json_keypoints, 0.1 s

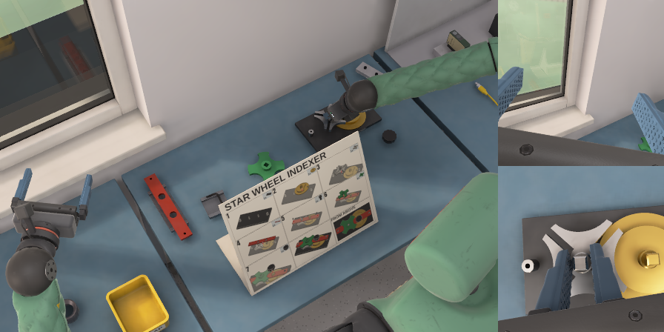R 777 -267 74, 50 7 -86, 14 -99 0, 20. L 661 534 537, 82 -57 -7, -57 -81 -10, 110. Base. Camera -133 554 1647, 47 -27 -84, -52 -85 -1
{"right": {"points": [717.0, -275.6, 177.4, 773.9, -247.2, 73.8, 779.4, -286.3, 73.6]}, "left": {"points": [562.6, 602.0, 545.4, 623.8, 480.9, 530.4, 698.2, 586.7, 543.4]}, "base": [0.0, 0.0, 0.000]}

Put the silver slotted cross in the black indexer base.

{"right": {"points": [716.3, -275.2, 174.2, 774.5, -256.5, 70.5, 777.3, -276.3, 70.4]}, "left": {"points": [562.5, 602.0, 545.6, 623.6, 480.9, 530.5, 698.1, 586.7, 543.5]}}
